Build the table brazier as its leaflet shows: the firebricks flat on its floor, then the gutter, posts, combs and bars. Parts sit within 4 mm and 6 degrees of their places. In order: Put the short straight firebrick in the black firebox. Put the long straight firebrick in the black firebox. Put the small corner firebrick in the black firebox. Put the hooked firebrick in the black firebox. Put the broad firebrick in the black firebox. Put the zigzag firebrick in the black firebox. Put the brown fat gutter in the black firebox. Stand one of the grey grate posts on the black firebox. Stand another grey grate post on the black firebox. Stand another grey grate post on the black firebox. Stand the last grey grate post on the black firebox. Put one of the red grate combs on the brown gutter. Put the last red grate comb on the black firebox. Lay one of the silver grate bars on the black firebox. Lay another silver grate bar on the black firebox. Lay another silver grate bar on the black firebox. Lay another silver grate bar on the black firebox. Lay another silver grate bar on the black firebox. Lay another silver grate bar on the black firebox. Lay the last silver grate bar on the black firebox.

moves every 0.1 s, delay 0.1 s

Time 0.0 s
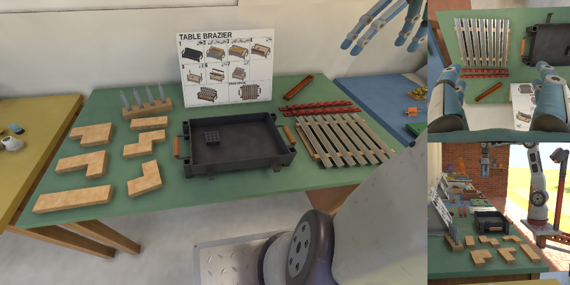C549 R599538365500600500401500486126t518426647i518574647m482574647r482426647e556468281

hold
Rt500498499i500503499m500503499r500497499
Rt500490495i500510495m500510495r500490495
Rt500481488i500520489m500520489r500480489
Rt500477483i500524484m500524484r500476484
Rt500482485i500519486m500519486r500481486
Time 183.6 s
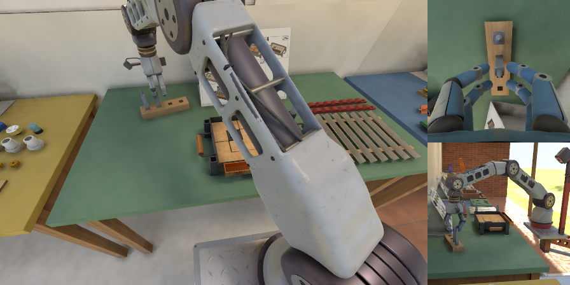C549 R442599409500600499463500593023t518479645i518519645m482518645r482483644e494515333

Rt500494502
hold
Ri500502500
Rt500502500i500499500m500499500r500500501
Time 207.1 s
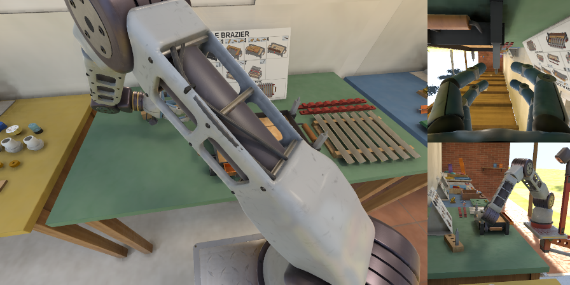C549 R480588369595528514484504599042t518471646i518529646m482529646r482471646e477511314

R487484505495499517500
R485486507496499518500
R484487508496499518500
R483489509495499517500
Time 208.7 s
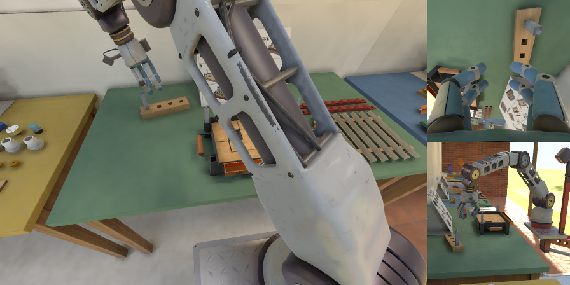C549 R445580391524597504468504595041t518471646i518529647m482528646r482471647e491502318

R474509522497497515500
R473515525498497513500
R479519523
R487520517500499503500
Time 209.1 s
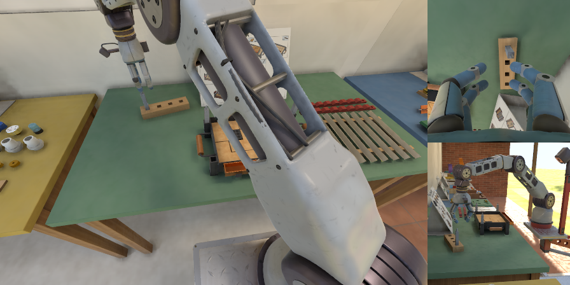C549 R433584400503600500464501593040t518471646i518528647m482528646r482471647e490510326

R493517509
R498512503
hold
R500502500
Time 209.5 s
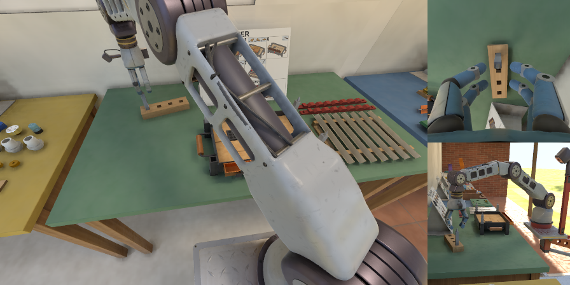C549 R430591404500600500463500593040t518471646i518528647m482528646r482471647e487518330

hold
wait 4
R502503500
R504507500499500500500t500501500i500499500m500499500r500502500
R504510500t500503499i500496499m500496499r500505499
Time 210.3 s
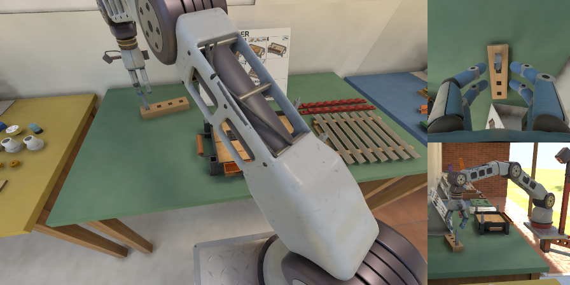C549 R430592404500600500463500593040t518471646i518528647m482528646r482471647e488517330

R502513500t500507499i500490498m500490498r500511498
R501514500t500502500i500498500m500498500r500502500
R501514500t500502500i500496500m500497500r500504499
R501512501t500507498i500491497m500491498r500510497
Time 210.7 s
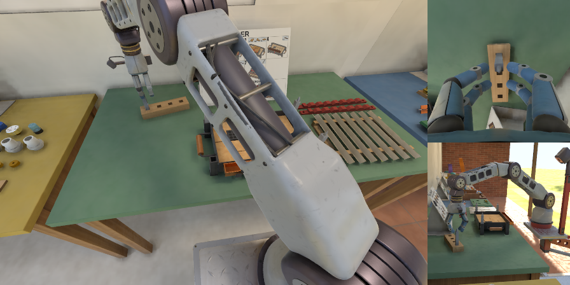C549 R431597404500600499463500593029t518476646i518522645m482522645r482478646e488518331

R501509501t500500501i500502501m500502501r500498501
hold
R500501500r500493502
hold
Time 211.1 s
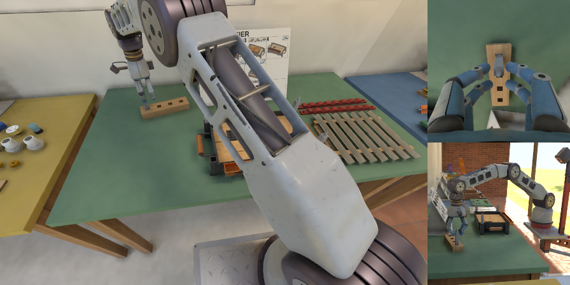C549 R431601405500600499463501593028t518477646i518521646m482522646r482479646e488519331

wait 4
Rt500501500i500499500m500499500r500501500
R499499499t500502500i500498500r500502500
Rt500506500i500495500m500495500r500505500
Ri500495500r500505500
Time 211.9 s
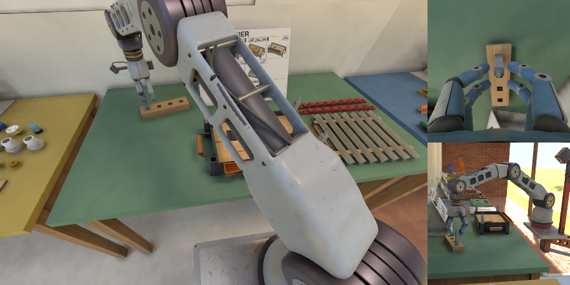C549 R431600404500600500463500593029t518478647i518523647m482523646r482477647e488519331

Rt500506500i500495500m500495500r500505500
Rt500506500i500495500m500495500r500505500
Rt500506500i500495500m500495500r500505500
Rt500506500i500495500m500495500r500505500
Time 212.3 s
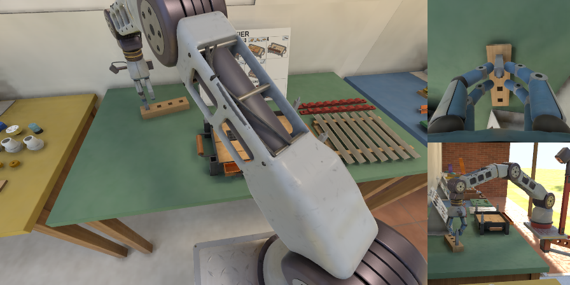C549 R431600404500600500463500593015t518486647i518517647m482517647r482483647e487519331

Rt500501500i500499500m500495500r500505500
Rt500500499m500495500r500505500
Ri500499499m500495500r500506500
Rm500495500r500506500
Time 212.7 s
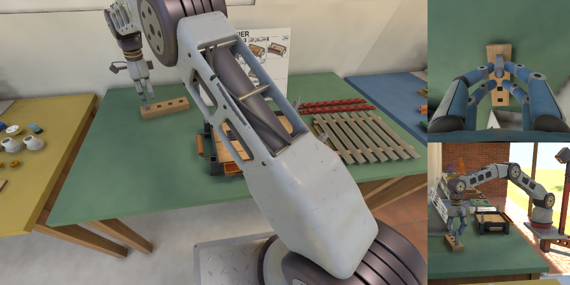C549 R431600404500600500463500593014t518486647i518516647m482511647r482489647e488519331

Rm500495500r500506500
Rm500497500r500502500
Rt500507497i500490496m500492496r500508495
Rt500513494i500481492m500484491r500517490
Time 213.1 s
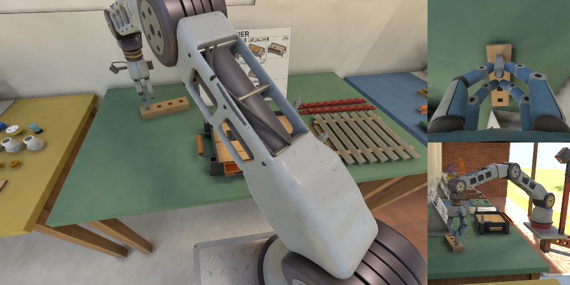C549 R431600404500600500463500593014t518486647i518516647m482508647r482494647e487519331

Rt500516492i500476489m500479487r500522487
Rr500521488
Rm500480489
Rt500515494
hold
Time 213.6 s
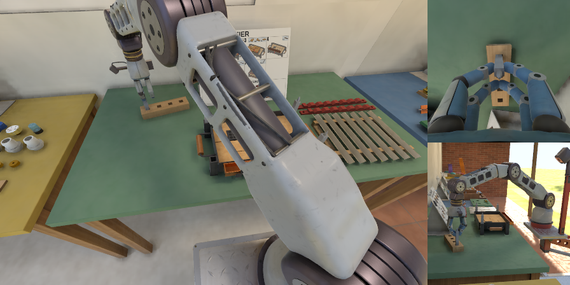C549 R431600404500600500463500593010t518488646i518514646m482505645r482495646e487519331

R500498500
R500495500
R500491500
R501488500
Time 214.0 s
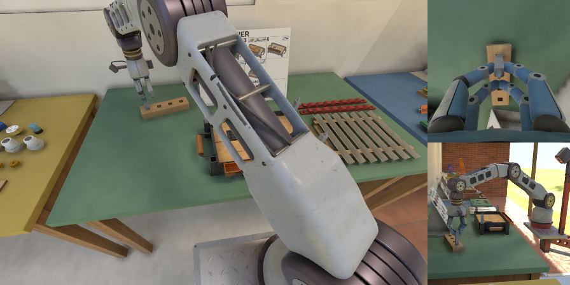C549 R431599404500600500463500593010t518488646i518514646m482505645r482495646e488519331

R501486500
R501485500
R500485500
R501486498
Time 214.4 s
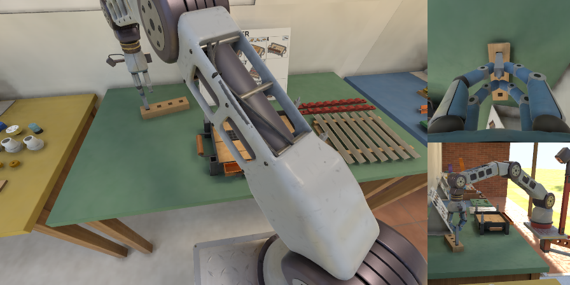C549 R431593404500600500463500593010t518488646i518514646m482505645r482495646e488517330

R505490492500501500500
R510493485500502500500
R514497479500502500500
R516499476500502500500
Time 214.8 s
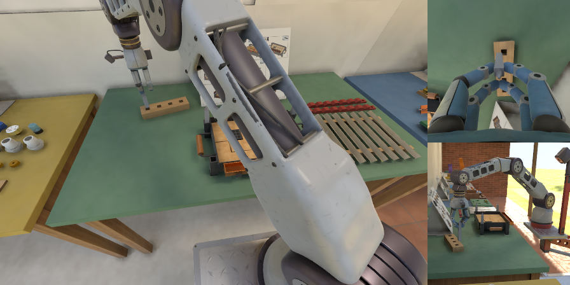C549 R434590400500600500465500594010t518488646i518514646m482505645r482495646e490511327

R518499474500502500500
R519499473500503500500
R518499472499503500500
R517498472499503500500
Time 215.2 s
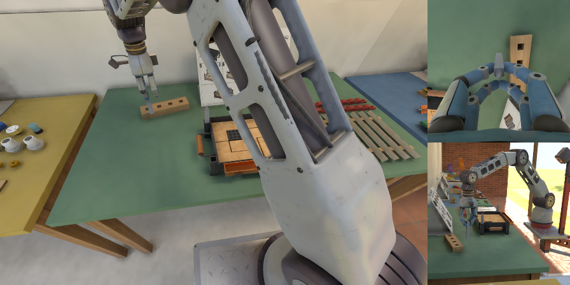C549 R442590389500600500468500595010t518488646i518514646m482505645r482495646e496498319

R516498472
R516499471500502500500
R517500471500503499500
R519499472500503499500
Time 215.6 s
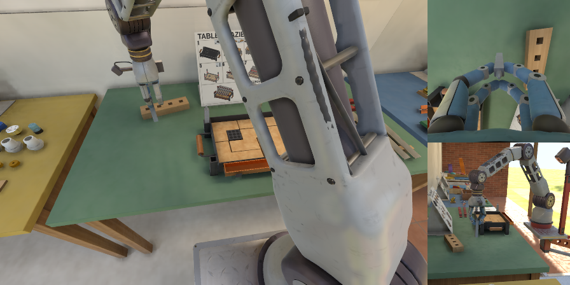C549 R449589377500600500471500596010t518488646i518514646m482505645r482495646e502489311

R519500472500503500500
R518501472
R517500472499502500500
R518500472499503500500
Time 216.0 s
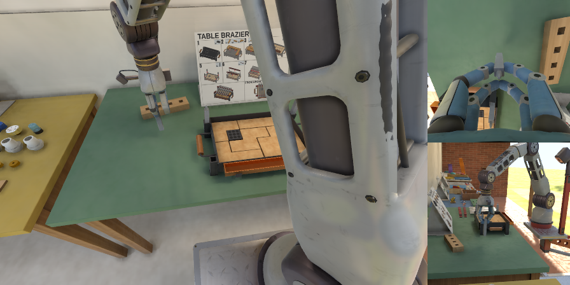C549 R457589365500600500475500597010t518488646i518514646m482505645r482495646e508481302

R518499473500503500500
R517498473500503500500
R518499474
R519501474500502500500
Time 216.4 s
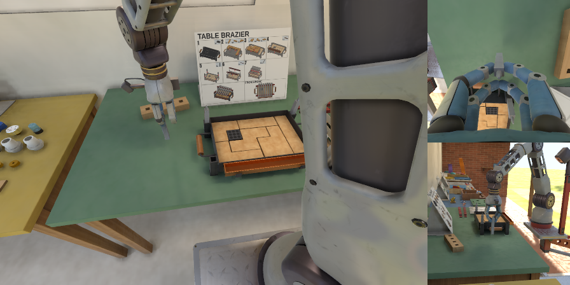C549 R464589353499600500479500598010t518488646i518514646m482505645r482495646e514475294

R520501473500503500500
R519499473499503500500
R519499474499502500500
R520499475500502500500
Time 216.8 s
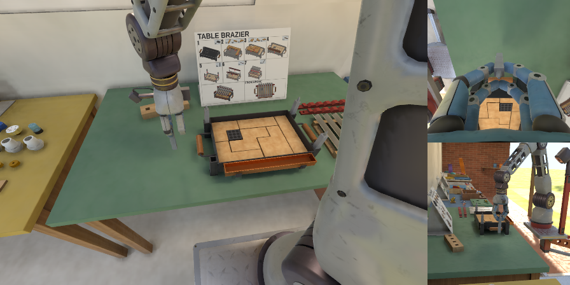C549 R472589342499600500483500598010t518488646i518514646m482505645r482495646e521471285

R521496477500502500500
R522492480500502500500
R524489483
R526488485
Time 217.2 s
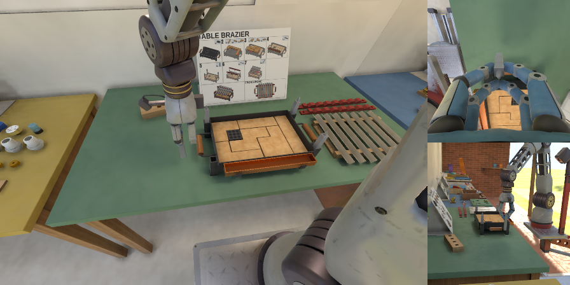C549 R481587333499600500485499599010t518488646i518514646m482505645r482495646e529467276

R527487487
R526486489
R525489492
R523493496
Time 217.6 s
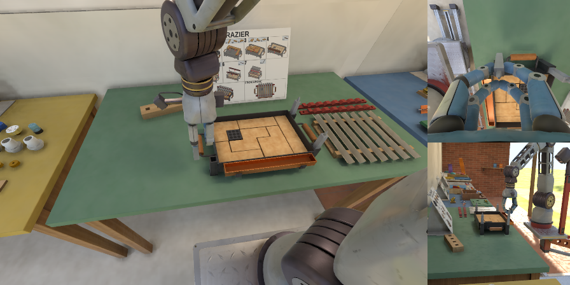C549 R492582328499600500485499599010t518488646i518514646m482505645r482495646e538465266

R521496498
R518498501
R515502502
R512504502t500516492i500478490
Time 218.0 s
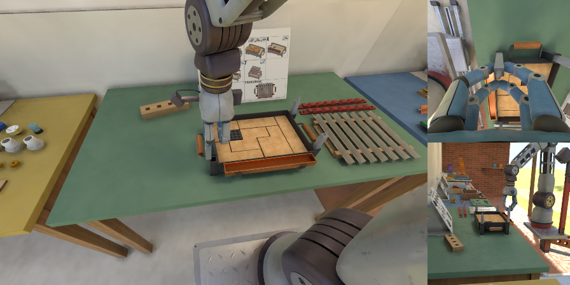C549 R501580327499600500485500599010t518488646i518514646m482505645r482495646e542464261

R508504501
R504503500
R501502500
hold
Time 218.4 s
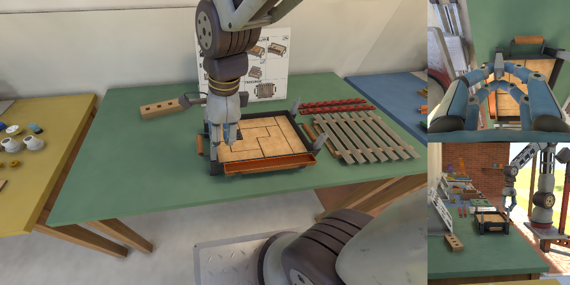C549 R504582328499600500485500599010t518488646i518514646m482505645r482495646e542464261

R500500500
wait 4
R500501500
R500502501
R500503501
R501504500
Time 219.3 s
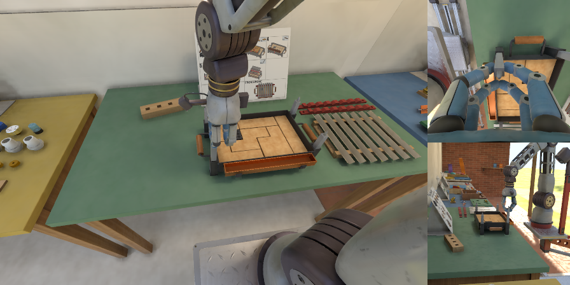C549 R504583328499600500485500599010t518488646i518514646m482505645r482495646e542464261

R501504499
R500504500
R499504500
R499503500
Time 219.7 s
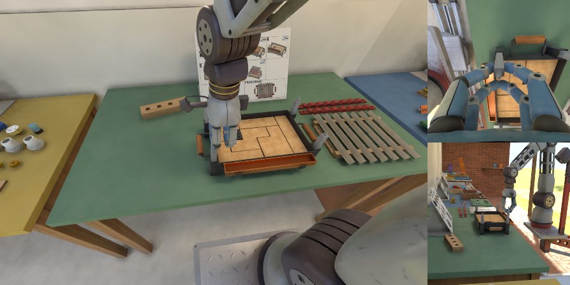C549 R504584328499600500485500599010t518488646i518514646m482505645r482495646e542464262

R500502500
hold
hold
hold
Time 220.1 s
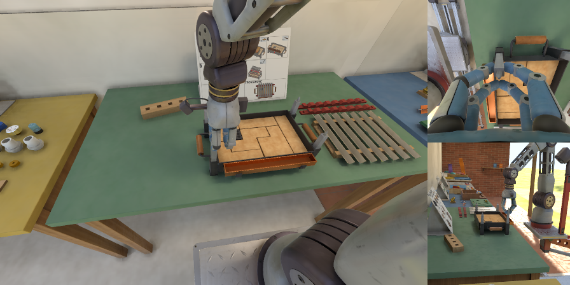C549 R504586328499600500485500599010t518488646i518514646m482505645r482495646e541464263

R500501500
R499503500
R499505500
R500506500
R501506500
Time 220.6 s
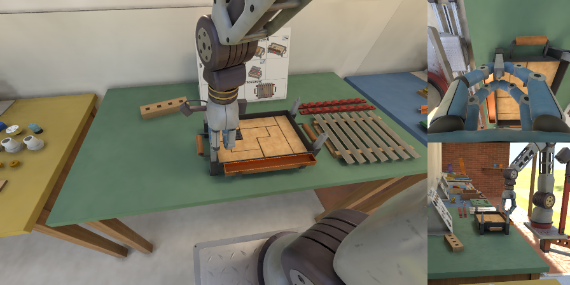C549 R504587328499600500485500599010t518488646i518514646m482505645r482495646e541464264

R500506500
R500506500
R500506500
R500505500
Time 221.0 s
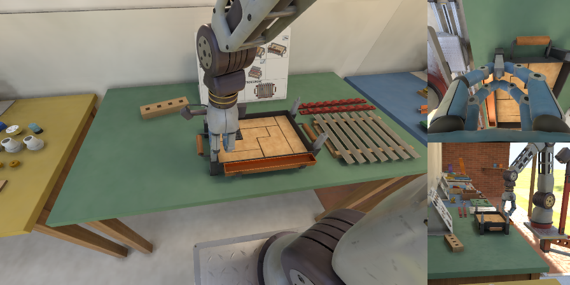C549 R504590328499600500485500599010t518488646i518514646m482505645r482495646e539465266

R500505500
R500505500
R500506500
R500506500
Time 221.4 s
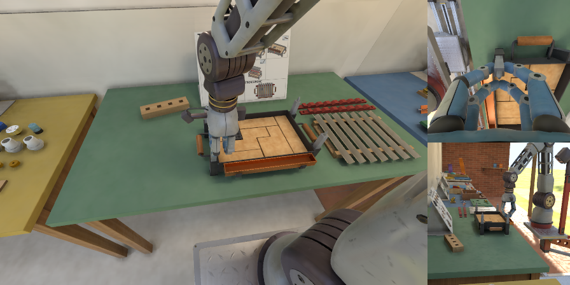C549 R504592328499600500485500599010t518488646i518514646m482505645r482495646e539465267

R500506500
R500506500
R500506500
R500500500
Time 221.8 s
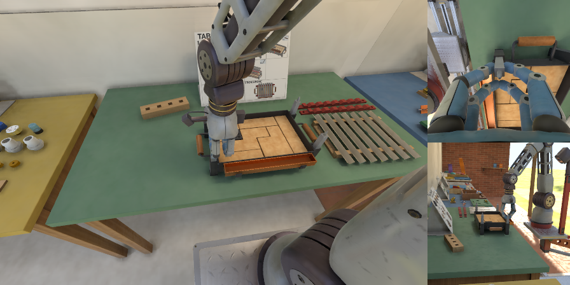C549 R504594328499600500485500599010t518489646i518514646m482505645r482495646e537465269

hold
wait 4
Rt500513494i500481492m500483491r500518490
Rt500505498i500492498m500493497r500508497
Rt500499500i500500501m500500501r500500501
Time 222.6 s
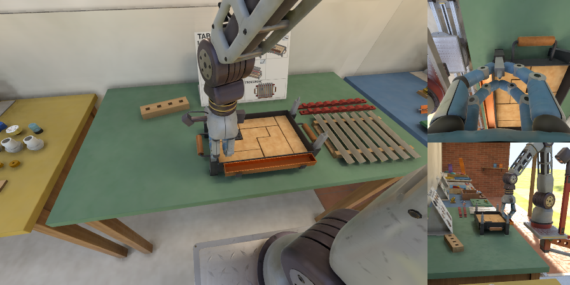C549 R504594328499600500485500599011t518488646i518515646m482506646r482495646e538465269

Ri500501500m500501500r500499500
hold
Rt500500499i500500499m500500499r500499499
Rt500498499i500502499m500501499r500498499
Rt500493500i500506500m500507500r500493500
Rt500489501i500510500m500513501r500486501
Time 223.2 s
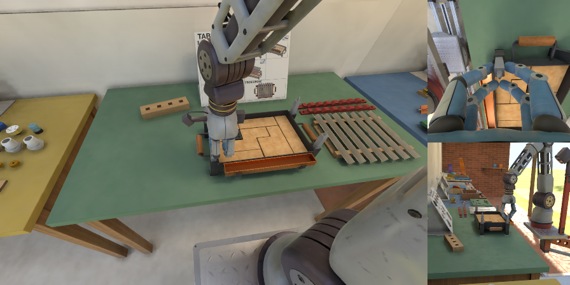C549 R504594328499600500485500599016t518485645i518518646m482508645r482492646e537465269

Rt500489501i500511500m500516501r500484501
Ri500506500r500488500
Rt500498500i500502500m500507500r500493500
Ri500499500
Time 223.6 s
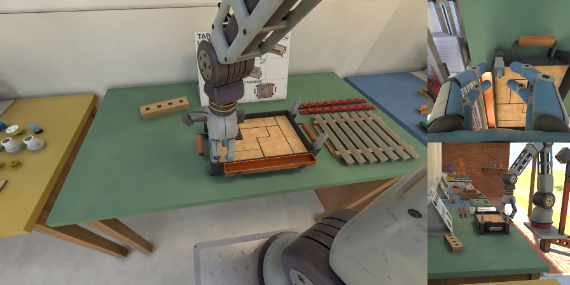C549 R504594328499600500485500599038t518473646i518528646m482524646r482476646e537465269

Ri500498500
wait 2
R500496500
R500491500t500499500i500501500m500501500r500499500
R500484499
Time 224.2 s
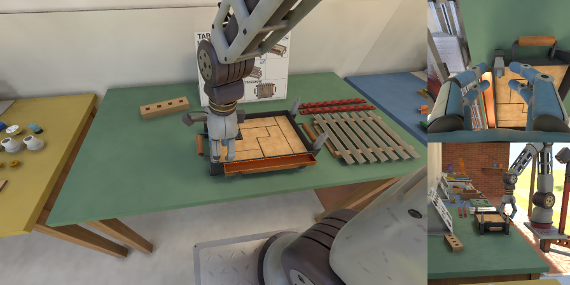C549 R504594328499600500485500599036t518474646i518526646m482526646r482474646e538465269

R500479499m500502500r500498500
R500475499i500501500m500501500
R500475502t500498500i500502500m500502500r500498500
R502475512t500497500i500504500m500503500r500497500
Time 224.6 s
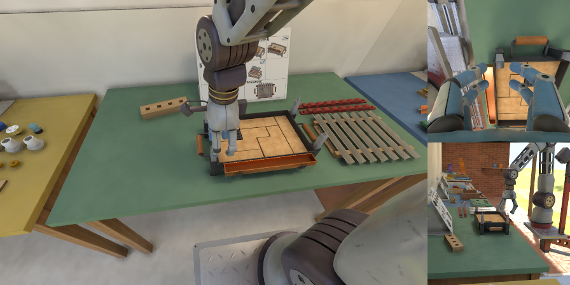C549 R504585328499600500485500599038t518473646i518527646m482527647r482473647e541464263

R504476523499501499500t500498500i500502500m500502500r500498500
R505480534t500496500i500504500m500504500r500496500
R506486539500500499500t500498500i500502500m500502500r500498500
R507490536t500495500i500505500m500505500r500495500
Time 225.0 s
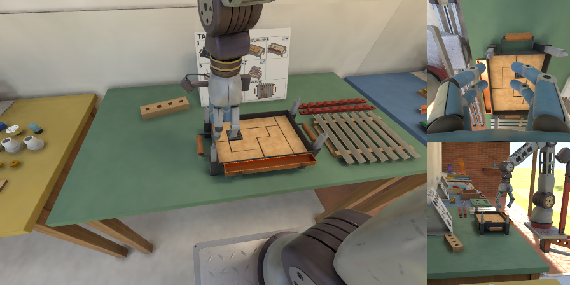C549 R505575336500600500486500599044t518470646i518530646m482530647r482470647e541464264

R506492529t500498500i500502500m500502500r500498500
R504495520t500496500i500505500m500505500r500495500
R503497512t500496500i500505500m500505500r500495500
R501499505
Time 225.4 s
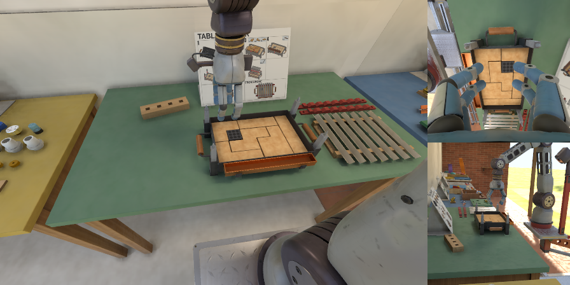C549 R508572349500600499486501599052t518466646i518534646m482534647r482466647e539465271

R500500502
hold
hold
B500499500
B500493500
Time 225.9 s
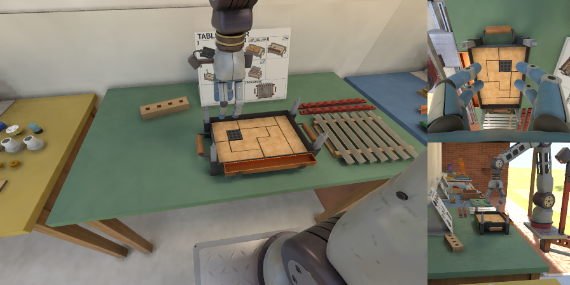C549 R508572350500600500486500599059t518462646i518538646m482538646r482462646e538465272

B500481500
R501500500 B500467501
B500454501
B501445501
